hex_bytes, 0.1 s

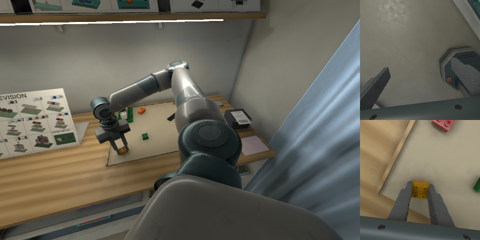R -287 551 395, 0 100 0, 80 0 60, 31. L -568 154 -417, 0 100 0, 30 0 95, 128. Base. Head -72 41. Camera 578, 0 66 75, 100 0 0

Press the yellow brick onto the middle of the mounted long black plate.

8CD84A74380180283BFE9800800800800800800000800800800800800
